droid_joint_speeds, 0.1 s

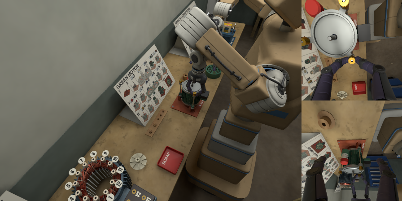R joints 107 45 -112 131 -42 2 1, 312 -117 181, 5 54 -84, -100 9 0, 126, tips 0 -75 146, 0 74 147. L joints 129 3 -124 125 -44 15 -158, 280 109 170, 0 0 -100, -100 9 0, 12, tips 0 15 146, 0 -13 147. Torso joints 543. Base. Camera 124 745 862, 38 -54 -76, -87 -48 -9

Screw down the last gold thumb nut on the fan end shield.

[0.00, 0.00, 0.00, 0.00, 0.00, 0.00, 0.00, 0.00, 0.000, 0.000, 0.000, 0.000, 0.000, 0.000, 0.00, 0.01, 0.00, 0.00, 0.00, 0.00, -0.04, 1.00, 0.000, 0.000, 0.000, 0.000, 0.000, 0.000, 0.000, 0.000, 0.000, 0.00]
